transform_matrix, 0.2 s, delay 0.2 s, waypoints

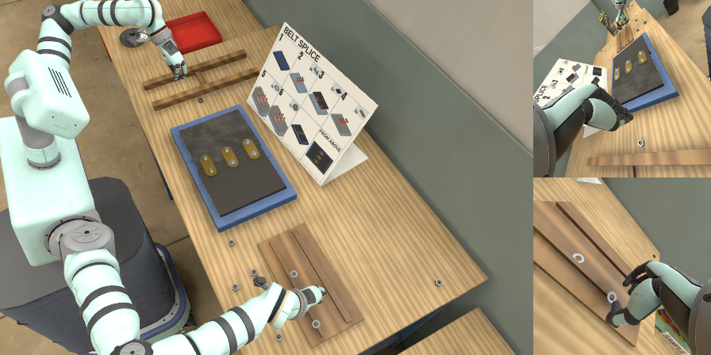R 510 -499 886, -1 0 -100, 100 1 -1, 19, tips 14 17 90, 14 62 92, 6 36 62. L 471 270 1004, -1 1 -100, -42 91 1, 0, tips 11 -40 102, 18 -37 104, 3 -41 105. Base. Camera 290 -717 1887, 25 50 -83, 90 -44 0
right matrix: -0.010 1.000 -0.008 0.510 1.000 0.010 -0.002 -0.499 -0.002 -0.008 -1.000 0.886; gripper: 0.019; thumb: 0.014 0.017 0.090; index: 0.014 0.062 0.092; middle: 0.006 0.036 0.062
left matrix: -0.907 -0.421 -0.011 0.471 -0.421 0.907 0.008 0.270 0.007 0.012 -1.000 1.004; gripper: 0.000; thumb: 0.011 -0.040 0.102; index: 0.018 -0.037 0.104; middle: 0.003 -0.041 0.105
base: 0.000 0.000 0.000

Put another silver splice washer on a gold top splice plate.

right matrix: -0.010 1.000 -0.001 0.510 1.000 0.010 -0.006 -0.499 -0.006 -0.001 -1.000 0.866; gripper: 0.020; thumb: 0.013 0.017 0.091
left matrix: -0.903 -0.429 -0.012 0.470 -0.429 0.903 0.004 0.271 0.009 0.009 -1.000 1.004; thumb: 0.014 -0.047 0.099; index: 0.017 -0.033 0.102; middle: 0.004 -0.036 0.102
base: 0.000 0.001 0.000
